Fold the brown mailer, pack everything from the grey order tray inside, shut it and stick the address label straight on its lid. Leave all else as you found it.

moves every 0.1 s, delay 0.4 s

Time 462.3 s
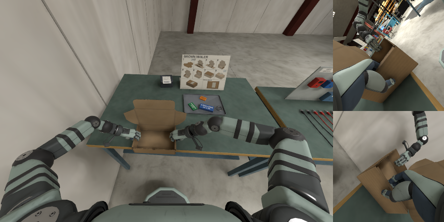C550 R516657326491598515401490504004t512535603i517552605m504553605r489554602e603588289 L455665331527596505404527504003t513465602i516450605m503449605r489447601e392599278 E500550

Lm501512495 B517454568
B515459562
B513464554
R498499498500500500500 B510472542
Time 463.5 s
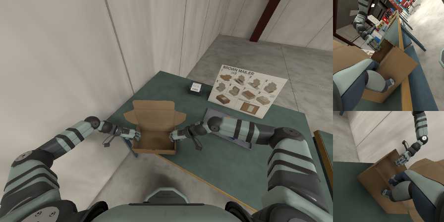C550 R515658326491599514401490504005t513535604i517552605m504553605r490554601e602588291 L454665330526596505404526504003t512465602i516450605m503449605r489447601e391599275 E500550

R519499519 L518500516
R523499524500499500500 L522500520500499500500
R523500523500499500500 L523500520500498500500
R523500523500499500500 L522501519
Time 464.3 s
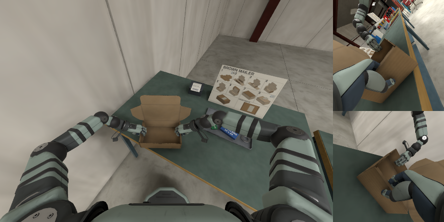C550 R525658337490599514401490502005t513535604i517552605m504553605r490554601e603586290 L464664339526596505404526502003t513465602i516450605m503449605r489447601e398601283 E500550

hold
L500501499
Rt502513494i500491497m500496498 Lt504476488i501516494m501509496r500503500
Rt501505498i500497499m500499499r500499500 Lt501491497i501506499m500503499r500501500
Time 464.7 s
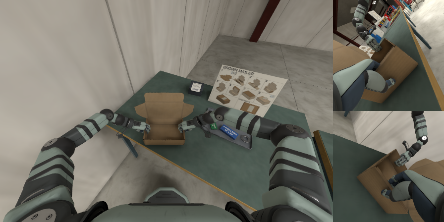C550 R530658341490599514400490500005t513535604i517552605m504553605r490554601e602584291 L469664343526596505403526500003t513465602i516450605m503449605r489447601e403601288 E500550

Rt500499500i500501500m500501500r500501500 Lt500501500i499500500m500499500r500499500
Li499499500
Rt500499500i500501500m500501500r500501500 Lt500500499m500499500r500499500
Ri500501500m500501500r500502500 Lt500500499i500499500m500499500r500499500
Rt500497500i500503500m500503500r500503500 Lt500502500i499497500m500497500r500497500
Rt500490500i500506500m500507500r500507500 Lt500510501i500492499m500493500r500493500
Rt500485500i500509500m500509500r500509500 Lt500515502i501489499m500492500r500491500
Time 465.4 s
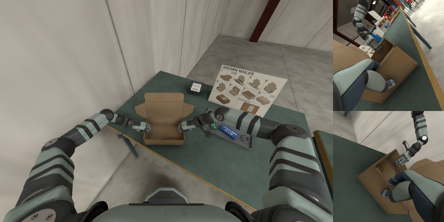C550 R530658341490599514400490500008t512533604i517553605m503554605r489554602e602584291 L469664344526596506403526500007t513467603i516448605m503448605r489446602e403601288 E500550

Rt500488500i500506500 Lt500513502i502492500m500494500
Ri500502500m500503500r500503500 Lt500507501i502497501m500498500r500497500
Rm500499500 Li501501501r500501500
Rr500498500 Li500502500
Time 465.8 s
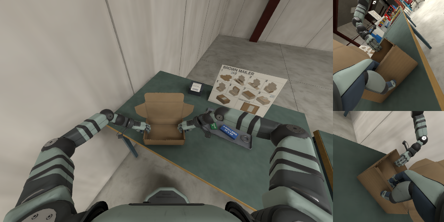C550 R530658341490599514400490500014t512530604i517556605m503557605r489558602e603584291 L469665343526596506404526500012t513470602i515445605m503444605r489443602e403601288 E500550

Ri501499500m500497500r500497500 Lr500502500
Li500501500
hold
hold
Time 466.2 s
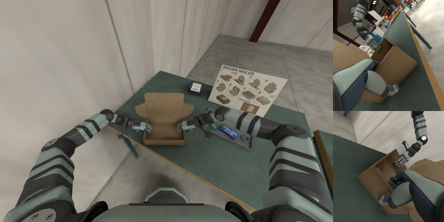C550 R530657341490599514400490500031t512518604i517561605m503562605r489564602e603584291 L469665343526596506404526500030t513482604i518439605m503439605r489438602e403601288 E500550

hold
hold
R501499499 L499499498
hold
L500499498
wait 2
R501489499 L501488498500500503500
R502479500500500501500 L503476498500501506500e500490505
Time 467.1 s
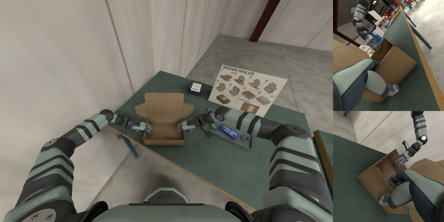C550 R530657341490599514400490500030t512518604i518561605m503560605r489561602e603584291 L468665343526596506404526500030t513482604i518439605m503439605r489439602e403601287 E500550

R505478500498500502500e503494498 L502468499500501506500e500488506
R508484499495499503500 L500467498499501504500
R512491498492498504500 L492473495497500502500
R514496498490498505500 L485482492495500501500
R509499498492499503500 L488491493496500501500
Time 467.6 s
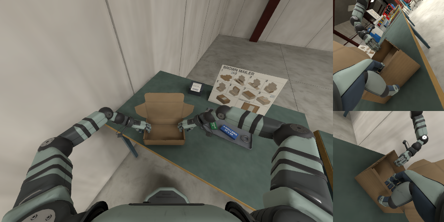C550 R530653341490598514401490500030t512518604i518561605m503560605r489561602e604582290 L469660343522597506402522501030t513482604i518439605m503439605r489439602e402599288 E500550

R502500499497500501500
hold
L501499499
hold
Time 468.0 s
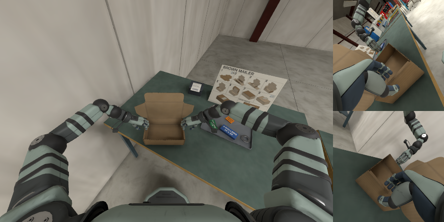C550 R535649341484599503401484500030t512518604i518561605m503560605r489561602e604581290 L465649341518598502402518500030t513482604i518439605m503439605r489439602e399593288 E500550

hold
R497505498 L500506499
R495512497500501500500 L500513500500501500500
R496515498 L500515499
R499514498 L500513499
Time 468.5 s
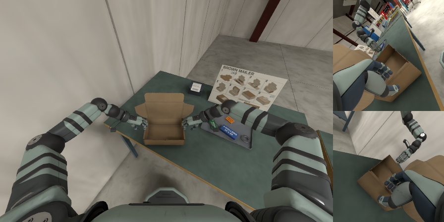C550 R535649341483598500402483500030t512518604i518561605m503560605r489561602e604581290 L464648340517599500401517500030t513482604i518439605m503439605r489439602e399593288 E500550

R501514498m500501501 L498513498
Ri499501501 Lm500499502
Rm500502501 L498512499
Ri499502501 Lm501498503
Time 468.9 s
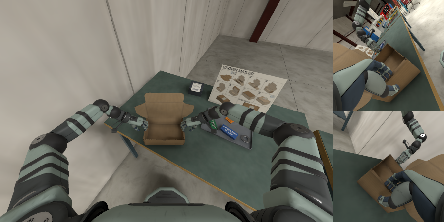C550 R534652341482598500402482501029t512518604i518560605m503560605r489561602e603583291 L465651341518598500402518501029t513482604i518440605m503440604r489439602e400594289 E500550

Rm500502502
Rm500503502 Li500499500
R502507499i499503501 L498506498
R502500499 L498498498m500497504
